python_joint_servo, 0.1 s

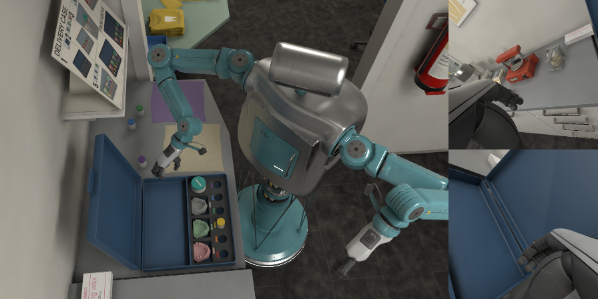R joints 74 64 -98 135 -155 77 -87, 405 -253 103, 4 0 -100, 98 -18 4, 48, tips 15 15 125, 21 78 126, 4 78 126. L joints 65 103 -22 124 102 -85 28, 329 415 419, 0 0 -100, -100 0 0, 96, tips 15 12 123, 21 -106 124, 4 -106 125. Torso joints 379. Base. Camera 827 399 1454, -40 -36 -84, -71 70 4
right.servo_j([1.298, 1.125, -1.709, 2.358, -2.704, 1.350, -1.513])
right.gripper.move(0.048)
right.move_thumb(0.015, 0.015, 0.125)
right.move_index(0.021, 0.078, 0.126)
right.move_middle(0.004, 0.078, 0.126)
left.servo_j([1.135, 1.805, -0.377, 2.158, 1.775, -1.490, 0.489])
left.gripper.move(0.096)
left.move_thumb(0.015, 0.012, 0.123)
left.move_index(0.021, -0.106, 0.124)
left.move_middle(0.004, -0.106, 0.125)
torso.move(0.379)
base.move(0.000, 0.000, 0.000)

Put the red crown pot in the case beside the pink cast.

right.servo_j([1.275, 1.237, -1.701, 2.340, -2.735, 1.305, -1.490])
right.move_index(0.021, 0.079, 0.126)
right.move_middle(0.005, 0.078, 0.125)
left.servo_j([1.134, 1.804, -0.376, 2.158, 1.774, -1.491, 0.489])
